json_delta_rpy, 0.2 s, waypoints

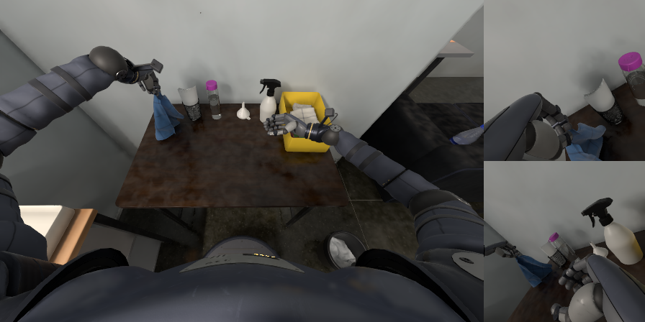R 556 -102 850, -22 95 -21, 97 23 0, 32, tips 15 24 124, 21 71 126, 4 70 125, -13 71 122, -27 73 109. L 673 327 923, 18 2 -98, -98 -11 -19, 0, tips 15 -42 122, 20 -56 125, 4 -55 124, -13 -52 121, -27 -54 109. Base. Head 0 57. Camera 120 0 1300, 54 0 -84, 0 -100 0

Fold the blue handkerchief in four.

{"right": {"position": {"x": 0.0, "y": -0.1, "z": 0.0}, "thumb": {"thumb_x": 0.1, "thumb_y": 0.1, "thumb_z": 0.0}, "index": {"index_x": 0.0, "index_y": -0.4, "index_z": -0.8}, "middle": {"middle_x": 0.0, "middle_y": 0.1, "middle_z": 0.0}, "ring": {"ring_x": 0.0, "ring_y": 0.1, "ring_z": 0.0}, "little": {"little_x": 0.1, "little_y": 0.2, "little_z": 0.0}}, "left": {"position": {"x": -17.0, "y": -15.1, "z": 29.4}, "rotation": {"roll": 0.0, "pitch": 0.0, "yaw": -1.4}, "thumb": {"thumb_x": 1.3, "thumb_y": -7.8, "thumb_z": -3.0}, "index": {"index_x": -0.3, "index_y": 7.0, "index_z": -2.4}, "middle": {"middle_x": 0.1, "middle_y": 1.4, "middle_z": -0.6}, "ring": {"ring_x": 0.0, "ring_y": -0.8, "ring_z": 0.0}, "little": {"little_x": 0.1, "little_y": -0.8, "little_z": 0.0}}}
